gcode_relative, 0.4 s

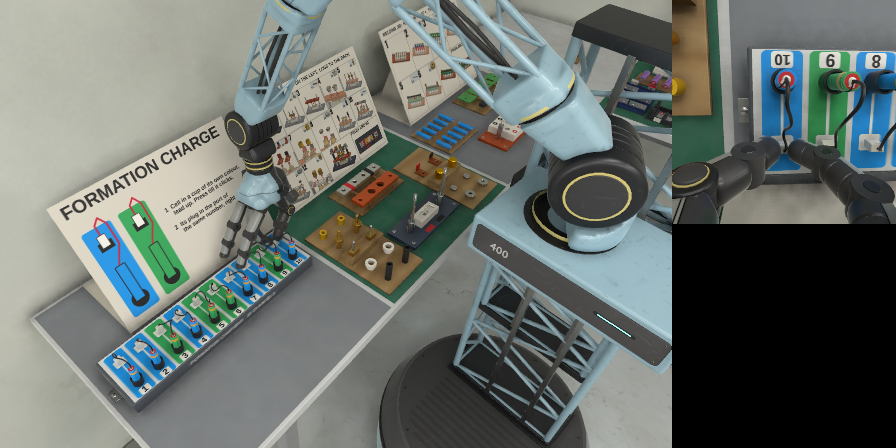R 328 -519 65, 5 18 -98, 100 8 6, 5, tips 0 -15 175, 30 116 164, 0 13 178, -30 115 165. Base. Camera 779 184 915, -48 -52 -70, -74 67 1

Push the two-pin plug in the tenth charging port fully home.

G91 G1 X0.1 Y-0.2 Z-2.4 A0.0 B0.0 C0.0 S0.0
M100 (index) 0.0 -4.5 3.1
M100 (middle) 0.0 -1.4 0.4
M100 (ring) 0.0 -3.8 2.8
